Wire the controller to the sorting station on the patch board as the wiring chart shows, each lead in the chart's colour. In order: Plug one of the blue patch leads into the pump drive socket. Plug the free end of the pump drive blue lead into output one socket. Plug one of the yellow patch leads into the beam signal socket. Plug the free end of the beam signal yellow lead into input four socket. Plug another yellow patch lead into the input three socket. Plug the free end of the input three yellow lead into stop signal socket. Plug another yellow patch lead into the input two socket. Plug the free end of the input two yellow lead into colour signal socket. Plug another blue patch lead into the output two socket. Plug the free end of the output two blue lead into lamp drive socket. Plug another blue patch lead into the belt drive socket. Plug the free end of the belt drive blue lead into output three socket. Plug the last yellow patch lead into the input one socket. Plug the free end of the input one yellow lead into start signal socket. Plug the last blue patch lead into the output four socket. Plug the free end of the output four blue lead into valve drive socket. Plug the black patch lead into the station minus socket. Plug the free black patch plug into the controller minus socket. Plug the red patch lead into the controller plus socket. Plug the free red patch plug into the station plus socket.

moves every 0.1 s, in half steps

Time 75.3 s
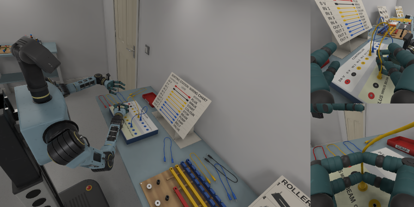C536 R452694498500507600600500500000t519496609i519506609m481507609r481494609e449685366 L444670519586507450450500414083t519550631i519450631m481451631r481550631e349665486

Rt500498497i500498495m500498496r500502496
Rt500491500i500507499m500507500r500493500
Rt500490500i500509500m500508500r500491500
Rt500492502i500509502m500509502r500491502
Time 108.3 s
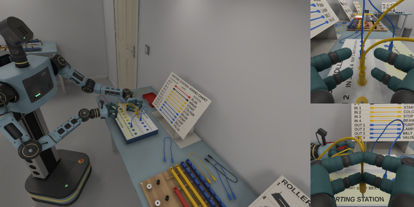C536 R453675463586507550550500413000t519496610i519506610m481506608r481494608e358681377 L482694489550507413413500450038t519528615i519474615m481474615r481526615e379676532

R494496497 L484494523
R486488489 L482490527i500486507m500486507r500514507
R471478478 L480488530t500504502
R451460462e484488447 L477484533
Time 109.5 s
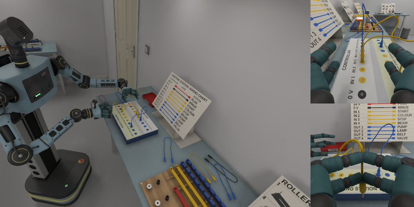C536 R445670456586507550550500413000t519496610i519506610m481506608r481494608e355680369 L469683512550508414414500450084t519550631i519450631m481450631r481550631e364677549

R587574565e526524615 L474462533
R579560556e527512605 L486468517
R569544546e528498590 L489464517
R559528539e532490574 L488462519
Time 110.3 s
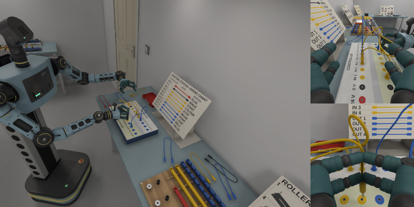C536 R471686474586507550550500413000t519496610i519506610m481506608r481494608e364680398 L463670522550507413413500450084t519550631i519450631m481450631r481550631e361673556

L496492502
R500498500
hold
hold
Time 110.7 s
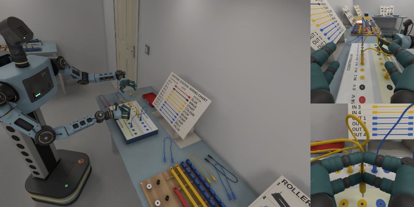C536 R472686474586507550550500413000t519496610i519506610m481506608r481494608e365679399 L463670523550507413413500450084t519550631i519450631m481450631r481550631e360673556

R491508495
R486516492
R487518493
R494516497
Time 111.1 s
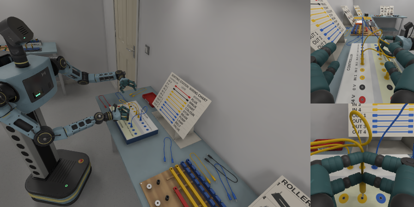C536 R471689474586507550550500413000t519496610i519506610m481506608r481494608e363681399 L463670523550507413413500450084t519550631i519450631m481450631r481550631e360673556

R501514501
R503512503
R499510501
R493506496
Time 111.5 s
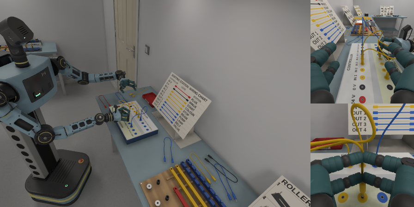C536 R471691474586507550550500413000t519496610i519506610m481506608r481494608e362681402 L463670523550507413413500450084t519550631i519450631m481450631r481550631e361673556

R487504490
R483504486
R484510488
R487514490
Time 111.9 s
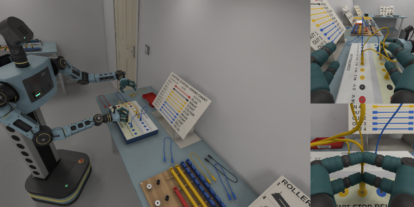C536 R469692473586506550550500413000t519496610i519506610m481506608r481493608e360682401 L463670523550507413413500450084t519550631i519450631m481450631r481550631e360673556

R491520495
R494520495
R496526496
R497528494m500482482
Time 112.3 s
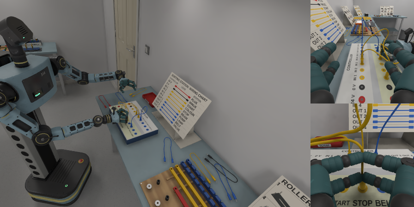C536 R469694473586506550550500413000t519496610i519506610m481506608r481493608e358683402 L463669523550507413413500450084t519550631i519450631m481450631r481550631e361673556

R497524494
hold
hold
R498512496
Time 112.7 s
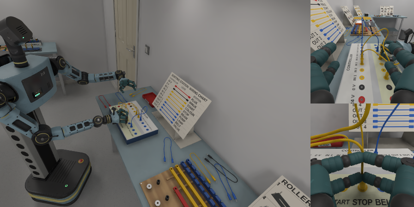C536 R469694473586506550550500414000t519496610i519506610m481506608r481493608e358683403 L463669523550507413413500450084t519550631i519450631m481450631r481550631e361673556

R498506496 L501500499
R498500496
R498496496
Rr500518482
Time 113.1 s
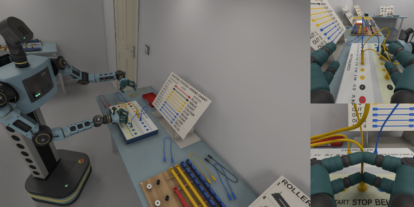C536 R469694473586507550550500413000t519496610i519506610m481506608r481493608e358683402 L463670523550507413413500450084t519550631i519450631m481450631r481550631e361673556

R496498496i500479478m500483482
Rt500509490i500485484m500488487r500513487
Rt500498496i500498494m500499496r500502496
Rt500490499i500508498m500507500r500493500
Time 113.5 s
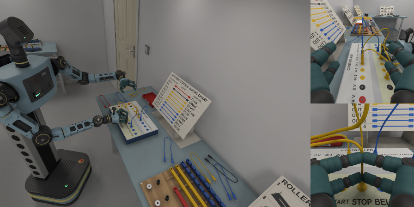C536 R469694472586507550550500413000t519494608i519506608m481507608r481493608e358684402 L463670523550507413413500450084t519550631i519450631m481450631r481550631e361673556

Rt500490500i500510500m500509501r500492501
Rt500492502m500509503r500491502
Rt500497501i500505501m500505501r500496501
hold
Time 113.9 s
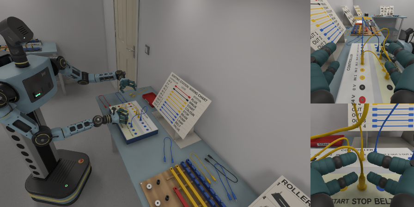C536 R469694472587507550550500413013t519485609i519515609m481515609r481485609e358683401 L463670523550507413413500450084t519550631i519450631m481450631r481550631e361673556

Rt500494500i500506500m500506500r500494500
R491498495t500485505i500515505m500514505r500485505
R486496492t500475516i500527520m500527520r500473520 L497496497501500499500t500494500i500506500m500507500r500494500
R478494488t500477520i500525521m500525521r500475521 L494488489505504491500t500488490i500512489m500513489r500487489
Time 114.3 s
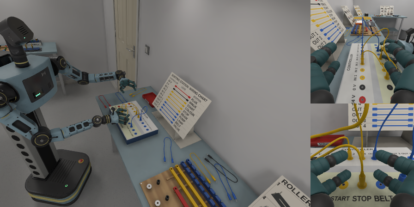C536 R467694472586507550550500413048t519467620i519532620m481532620r481468620e357684400 L463669523549507413413501450079t519547631i519452631m481452631r481548631e361673556

R476492485 L491478478511510483500t500487488i500512489m500513488r500487488
R470492482t500494507i500509507m500509507r500491507 L488462461519518468500t500484483i500517483m500517483r500483483
R467490480t500496503m500504502e486508462 L486448448527524454500t500487487i500514486m500513486r500487486
R463486478i500502501r500498501e485506458 L483440440534530441500t500490490i500511489m500511489r500489489
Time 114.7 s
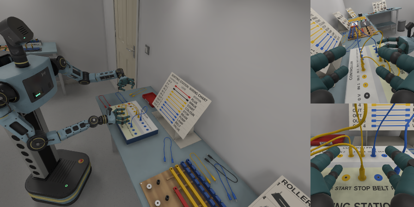C536 R463693469587507550550500413072t519456630i519545631m481545631r481455631e355685395 L461664517543508410411520459045t519530615i519469616m481469616r481531616e363672556

R460482476e485504455 L480434437538534431500t500491494i500509493m500509493r500491493
R454478473e479504453 L480434437539536427500t500492497i500508496m500508496r500492496
R448476470e474504448 L481436438540536425500t500497499i500502498m500503499r500497499
R441470466e471502443 L481440441539538424500t500497500i500503499m500504500r500496500
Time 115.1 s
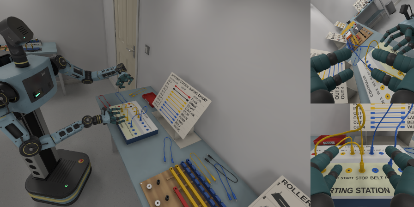C536 R454689464587507550550500413075t519454631i519546631m481546631r481454631e351686385 L458652505527517405427568491027t519521609i519477609m481478609r481522609e370669554

R434462462e468500437 L481442444537538425500t500499499i500503499m500502499r500498499
R425450457e464494427 L483444445537540425500t500495497i500508496m500507496r500493496
R419442454e462490426 L483446445539540427500t500498499i500503498m500503498r500497498
R431440460e473484436 L483448445539540427500t500496498i500506497m500507497r500493497
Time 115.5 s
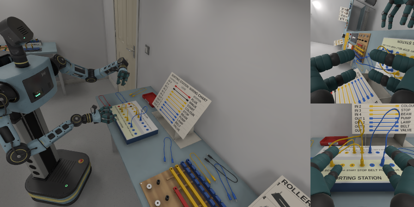C536 R441680456586508550550500413075t519454631i519546631m481546631r481454631e345685373 L455643495514530406467591525019t519517607i519482607m481483607r481517607e379664552

R449442463e489480445 L481452444538542428500t500502502i500498502m500498502r500502502
R465448456492498503500 L481460441538546428500t500502502i500498502r500502502
R469454440480494509500t500504497i500496495m500495495r500504495 L481470438538548431500
R474468426464490521500t500505495i500495494m500494493r500505494 L480488434539552435500
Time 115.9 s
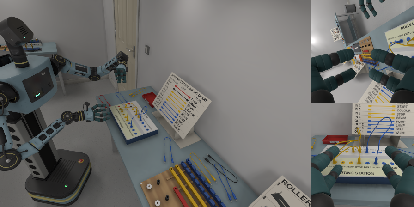C536 R435673450586512550551497414074t519455631i519545631m481545630r481455631e345679360 L452637486506546411511588546021t519519609i519481608m481482608r481518608e388656548

R478482419453488530500t500506491i500494491m500494491r500506491 L478506430542554438500
R485494420443486534500t500505491i500495491m500495491r500505491 L477524431544558442500
R489500424440484537500t500504496i500496499m500497499r500504499 L480540437545560446500
R491504431440484537500t500510498i500484496m500484496r500516496 L481550441545562449500
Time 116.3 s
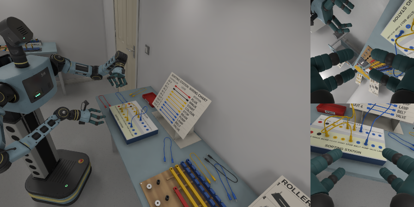C536 R432672434575547547561480423058t519463621i519538622m481537622r481462622e352659344 L448642473496570428562557553022t519519609i519481609m481481609r481519609e396651542

R491504434439484539500t500502499i500496499m500496499r500504499 L481554441545564452500e530462468
R491504437439484539500t500507498i500488496m500488496r500512496 L481558441545566455500e529462467
R493502438439484539500t500510496i500484494m500485494r500516494 L480560443545568458500e529454467
R493502438439484539500t500498499i500503499m500503499r500497499 L480564440544570462500e528462452
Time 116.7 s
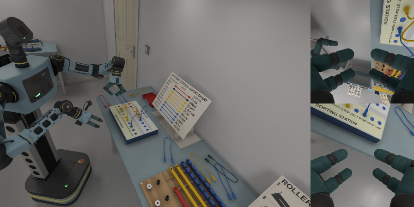C536 R430674423557576530573469439033t519473619i519522618m481523618r481478618e359646341 L445653463493588453592523531022t519519609i519481609m481481609r481519609e401644535

R494504437440484537500t500493499i500511499m500511500r500489499 L480566437544572465500e527466443
R494504434440484537500i500515501r500485501 L478570433546572469500e525466433
R494506434444484536500 L477572431544572473500e522466427
R493504438451488531500 L477572434542566479500
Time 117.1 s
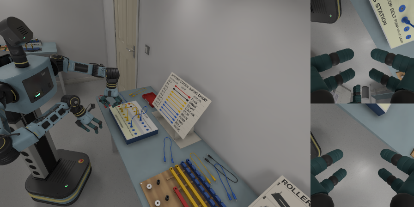C536 R429676410537593505585468458055t519464619i519536619m481536619r481464619e366640344 L442667451496598482600503490022t519519609i519481609m481481609r481519609e405638524

R493506444461490524500 L478566438535556483500
R494504456471494516500 L482552450527540489500
R496502469482496510500 L485538464518528492500
R498500484489498506500 L490520482
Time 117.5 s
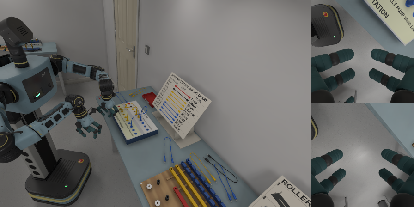C536 R428677402528596492590471467056t519464619i519536619m481536619r481464619e369637345 L440676443499600500594500466022t519519609i519481609m481481609r481519609e407637512

L494508495503506497500
hold
R497498503
hold
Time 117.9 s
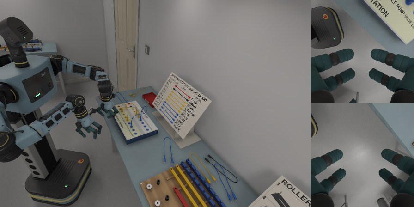C536 R428677402527596490590471467056t519464619i519536619m481536619r481464619e369637346 L439677443500600500594500465022t519519609i519481609m481481609r481519609e407637511

hold
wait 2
R499500504 L499500504
hold
hold
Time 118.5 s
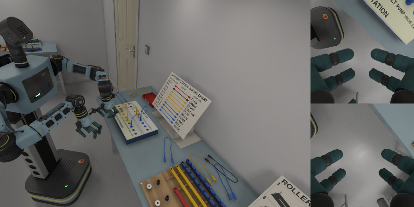C536 R428677402527596490590471467056t519464619i519536619m481536619r481464619e369637346 L439677443500600500594500465022t519519609i519481609m481481609r481519609e407637511

hold
hold
B497505498
B491514493
B484525488
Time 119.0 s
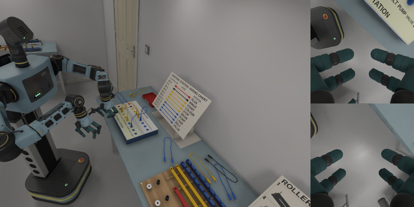C536 R425678403527596490590471466056t519464619i519536619m481536619r481464619e367637348 L438677444500600500593500464022t519519609i519481609m481481609r481519609e406637513

B478535484
B473543481
B469550478
B466554476
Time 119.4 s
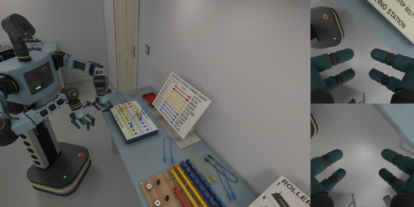C536 R413677419527596488587471461056t519464619i519536619m481536619r481464619e353637364 L427677459500600500591500459022t519519609i519481609m481481609r481519609e401637527

B465556474
R499498501 B465556474
B466555475
B468551477
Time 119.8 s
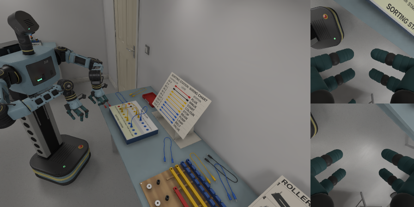C536 R398677437526596486584471454056t519464619i519536619m481536619r481464619e335637387 L416677476500600500588500452022t519519609i519481609m481481609r481519609e394637545

B472545479
B477537483
B483528487
B489518492
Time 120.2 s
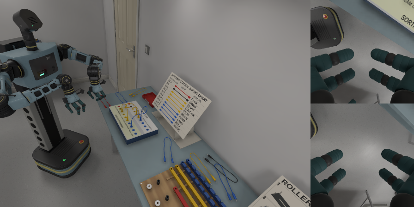C536 R391677449525596485582471451056t519464619i519536619m481536619r481464619e323637403 L410676487500600500585500448022t519519609i519481609m481481609r481519609e391637558

B495508496
B499505499
B501510498
B502519496
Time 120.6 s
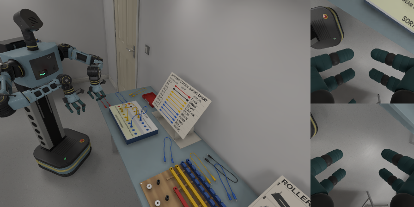C536 R391677450525596485582471450056t519464619i519536619m481536619r481464619e322637407 L410677488500600500585500447022t519519609i519481609m481481609r481519609e392637561

B502528494
B502536493
B503543491
B504549489
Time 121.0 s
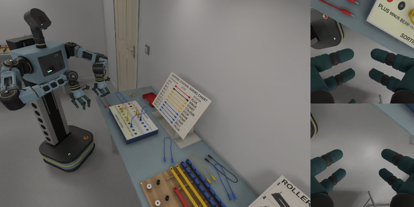C536 R395677464524596484580471448056t519464619i519536619m481536619r481464619e326637420 L416677501500600500584500445022t519519609i519481609m481481609r481519609e398637573

B504555488
B504560487
B505564486
B506567485
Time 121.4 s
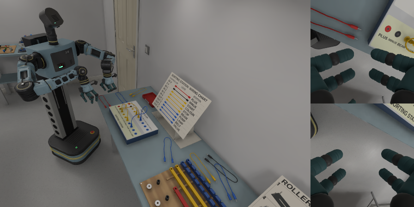C536 R403677483524596483578471445056t519464619i519536619m481536619r481464619e331637441 L425677520500600500581500442022t519519609i519481609m481481609r481519609e410637591

B506570485
B505572484
B505573484
B506572484
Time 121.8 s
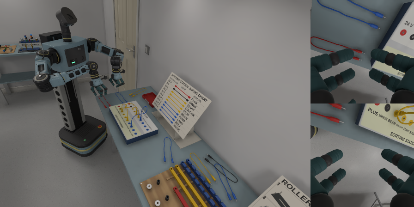C536 R413677506523596482576471441056t519464619i519536619m481536619r481464619e339637467 L437677542500600500579500438022t519519609i519481609m481481609r481519609e425637613

B506571485
B505568485
B505565486
B505561487
